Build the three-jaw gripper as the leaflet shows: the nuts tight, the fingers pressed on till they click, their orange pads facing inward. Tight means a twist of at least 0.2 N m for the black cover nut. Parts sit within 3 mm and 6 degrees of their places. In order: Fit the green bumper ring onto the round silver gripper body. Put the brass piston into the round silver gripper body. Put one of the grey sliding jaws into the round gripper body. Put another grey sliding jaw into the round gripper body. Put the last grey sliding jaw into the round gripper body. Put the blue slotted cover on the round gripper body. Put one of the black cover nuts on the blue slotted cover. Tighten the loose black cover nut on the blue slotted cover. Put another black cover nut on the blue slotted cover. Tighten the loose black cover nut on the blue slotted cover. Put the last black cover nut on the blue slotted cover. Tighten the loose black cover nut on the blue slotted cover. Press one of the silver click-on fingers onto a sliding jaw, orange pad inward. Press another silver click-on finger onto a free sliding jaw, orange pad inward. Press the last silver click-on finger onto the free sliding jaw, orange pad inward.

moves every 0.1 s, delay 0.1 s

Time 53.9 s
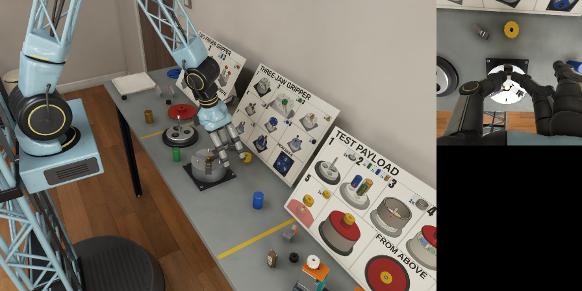C537 R503670471519598509548498413003t500484675i530596676m500511678r470595675e425507472

hold
hold
R500499500
hold
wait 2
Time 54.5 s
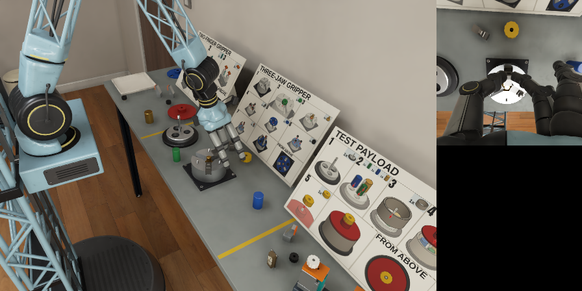C537 R503669471519598509548498413003t500484675i530596676m500511678r470595675e425506472

R500503500
R499506501
R499507501
R499506500
R500506500
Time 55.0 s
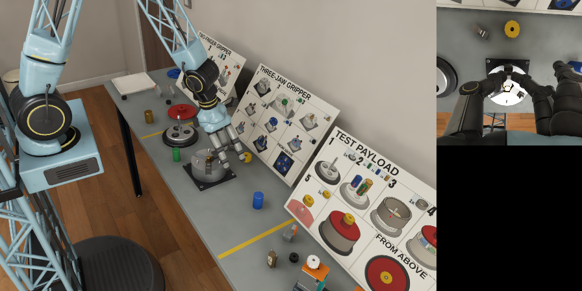C537 R503671471519598509549498413003t500484675i530596676m500511678r470595675e426507472

R500506500
R500504500
hold
hold
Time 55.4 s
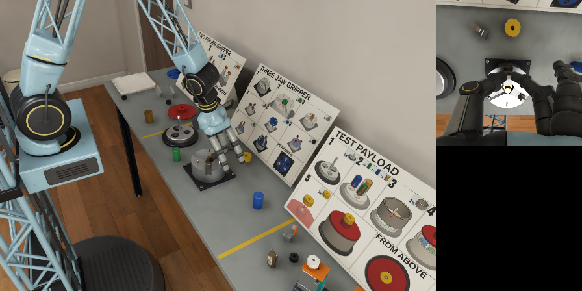C537 R503674471519598509549498413003t500484675i530596676m500511678r470595675e429508472

hold
R500502500
R500504500
R500506500
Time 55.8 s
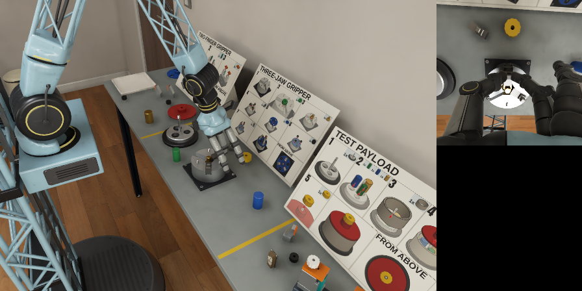C537 R503675471519598509548498412003t500484675i530596676m500511678r470595675e429508472

R500505500t500514494m500479490r500500501
R500503500t500505498m500492497r500500501
Rt500499500m500501500r500499500
Rr500499500
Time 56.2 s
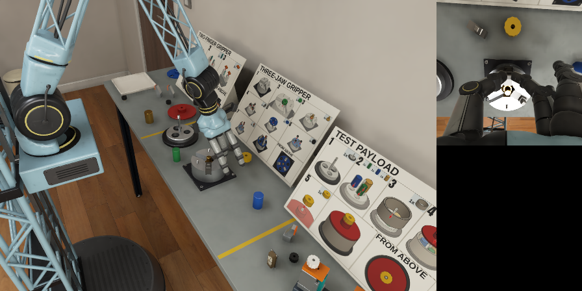C537 R503676471519598509548498413005t500484676i530596676m500512678r470596676e431509472

Rt500499500r500500499
Rm500500499
Rt500497499i500502499m500503499r500503499
Rt500493500i500511494m500508500r500511495
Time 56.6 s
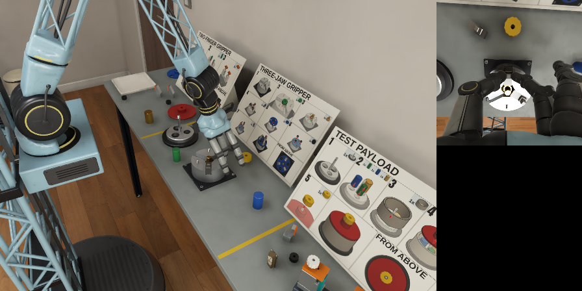C537 R503676471519598509548498413008t500482676i530596676m500514678r470595675e431509472

Rt500492500i500517490r500515492
Rt500495500i500520487r500516490
Rt500499500i500515489r500515490
Rt500502500i500511491r500511492
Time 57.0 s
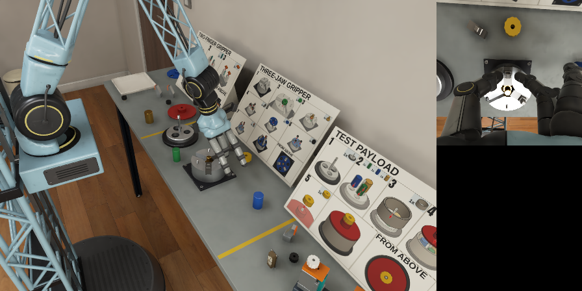C537 R503676471519598509548498413023t500475676i530615665m500521678r470611667e431509472

Rt500502500i500507494r500508494
Ri500505496r500506495
Rr500505496
R500499500
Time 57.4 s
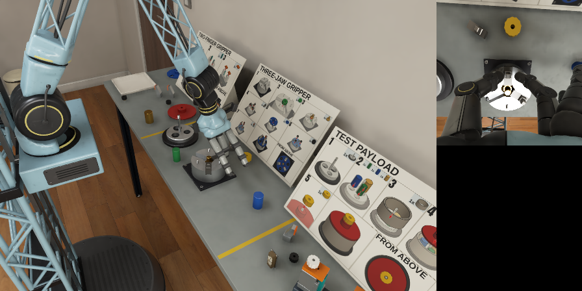C537 R503676471519598509548498413021t500477676i530624657m500521678r470622659e431509472

R499490500
R500480500500499500500t500499500
R501478502500491500500
R502484504499482501500
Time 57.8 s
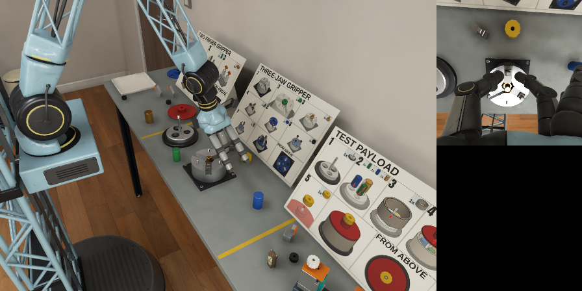C537 R503671471520598509550498413021t500477676i530625657m500521678r470624657e427507472

R504492505499474502500
R504496506499471502500
R504498506499470502500
R503498506499470502500
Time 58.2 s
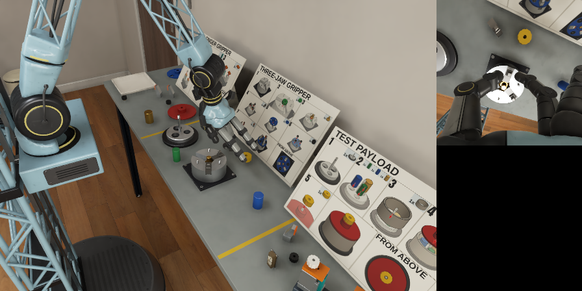C537 R504668474513598514578498437022t500476676i530625657m500522678r470624657e426506468

R503498506499470501500
R504499506499470501500
R504500507499470501500
R504500508498470501500
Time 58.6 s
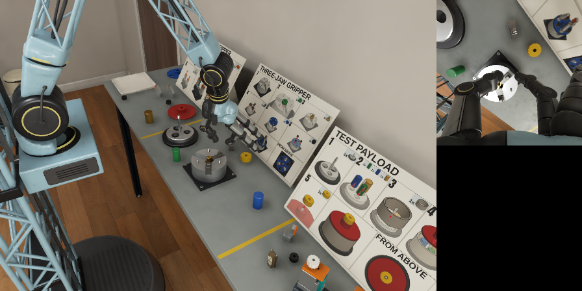C537 R505667476505599516597499477022t500476676i530625657m500522678r470624657e430507465

R503500507498470501500
R503500507499470501500
R503501507499470500500
R504501508499470500500
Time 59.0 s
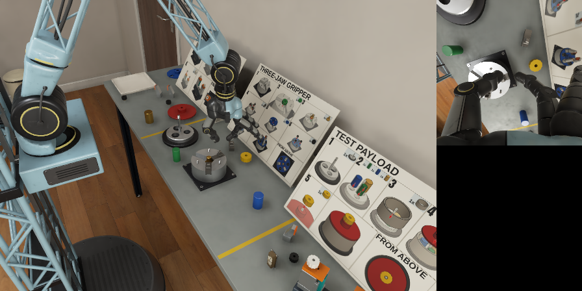C537 R507667479498599514598500520022t500476676i530625657m500522678r470624657e434509465

R503502508498470500500e508505505
R504502508498471499500e507505505
R504501508499471499500e506504502
R504501508499470499500
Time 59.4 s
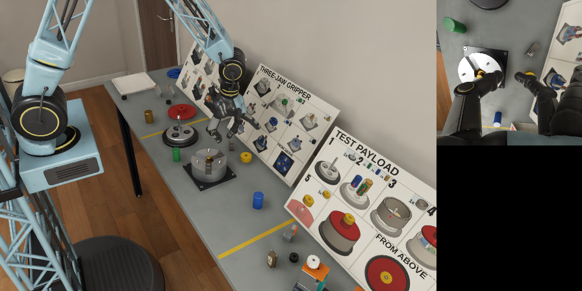C537 R508668483493599509580500559022t500476676i530625657m500522678r470624657e438511466

R503502507499470500500
R503502508499470499500
R503501508499471499500
R503502508499470499500
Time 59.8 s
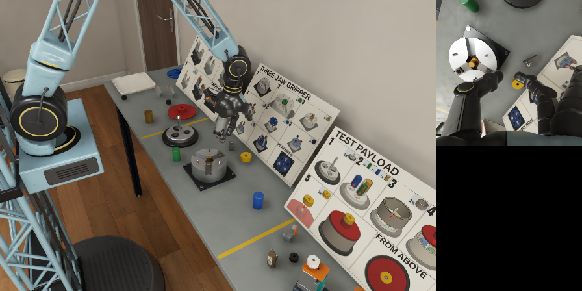C537 R509669486491600504547500588022t500476676i530625657m500522678r470624657e440513465

R503503508500470499500
R503503508500470498500
R503502508500471498500
R503502509500470498500
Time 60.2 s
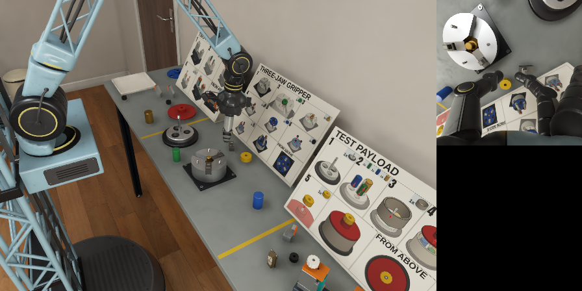C537 R510670489492600500506500600022t500476676i530625657m500522678r470624657e443514465

R503503507500470499500
R503503507500470499500
R503503508501471499500
R503503508501471498500
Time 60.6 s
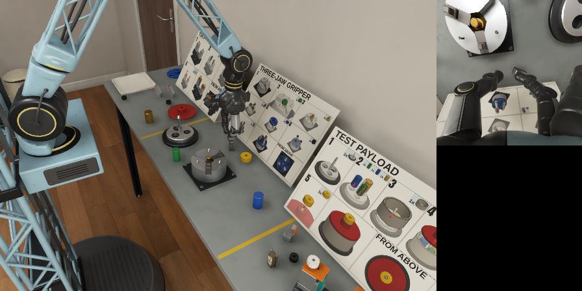C537 R512671492494600497463501593022t500476676i530625657m500522678r470624657e445515464

R503503507501470498500
R502504507501470499500e504502497
R503504507501470499500
R503505508502470499500
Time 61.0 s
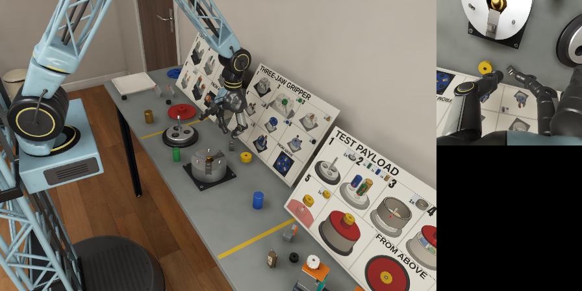C537 R513673495497600497427500569022t500476676i530625657m500522678r470624657e447516462

R503504507502470499500
R502505506502470499500
R502505507502470499500
R502506507502472499500
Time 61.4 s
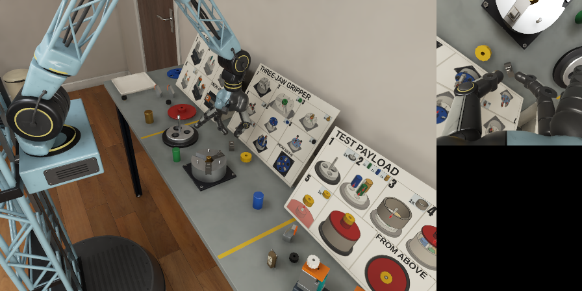C537 R514675498499600498405500531022t500476676i530625657m500522678r470624657e450518459

R503509506501477500500
R502511505501482500500
R502508503501490500500
hold
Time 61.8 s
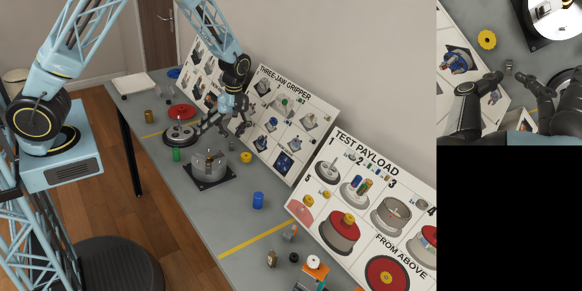C537 R515678500500600500400500500022t500476676i530625657m500522678r470624657e455521456

hold
hold
hold
R499507500500501500500
R499514500
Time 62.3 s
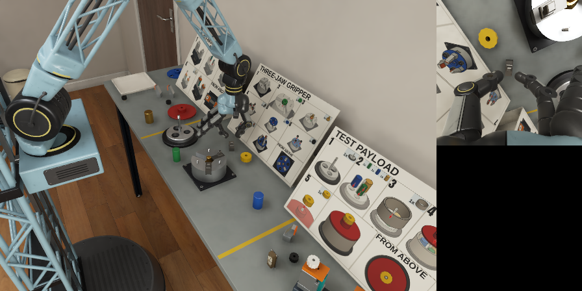C537 R515679500500600500400500499022t500476676i530625657m500522678r470624657e455521455

R499518501500501500500
R499517501
R499513500
R500510499
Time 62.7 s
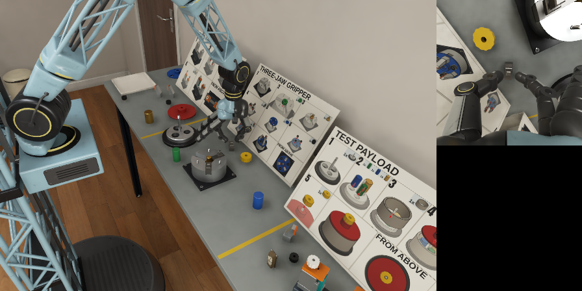C537 R515685501500600500400500501022t500476676i530625657m500522678r470624657e459525457

R500505499
hold
hold
R500500500t500503500m500496499
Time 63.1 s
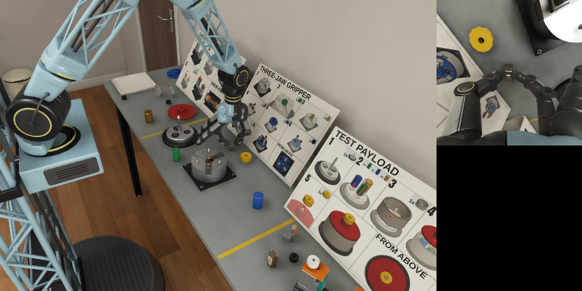C537 R515688500500600500400500501022t500476676i530625657m500522678r470624657e460526458

Rt500504500m500494499
Rt500504500m500495500
Rt500504500m500496500
Rt500504500m500496500
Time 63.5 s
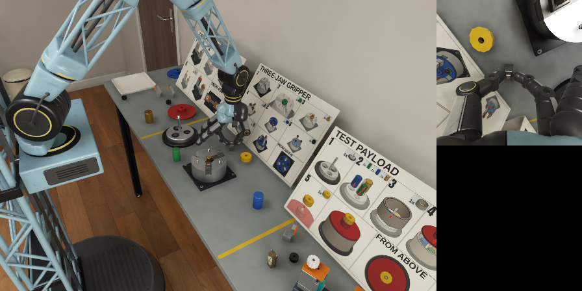C537 R515688500500600500400500501013t500480676i530625657m500517678r470624657e460526458

Rt500504500m500495500
Rt500504500m500495500
Rt500499500m500499500
Rt500506498i500497502m500490496r500498502
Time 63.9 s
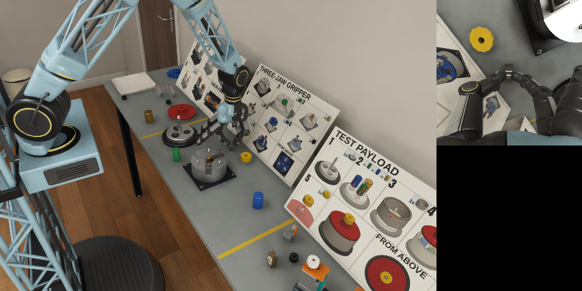C537 R515688500500600500400500501007t500482676i530625657m500513678r470624657e460526458

Rt500513494i500494505m500480490r500494505
Rt500519491i500493506m500473485r500493506
Ri500492506m500474486r500492506
Rt500518492i500492506r500492506
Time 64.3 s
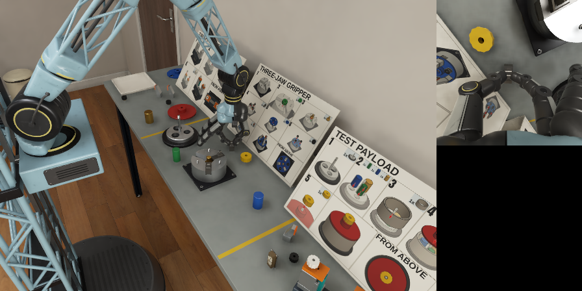C537 R515688500500600500400500501004t500484675i530620661m500511677r470619661e460526458

R500494500i500492506r500492506
R500486500i500492505r500492505
R500479500i500492505r500492505
R500478500i500492505r500492505
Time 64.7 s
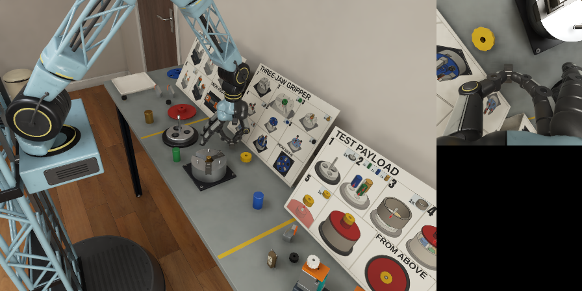C537 R515684500500600500400500501003t500484675i530608669m500511677r470608669e459525457

R500483500i500492505r500492505
Ri500493504r500491504
R500498500
Rr500495502
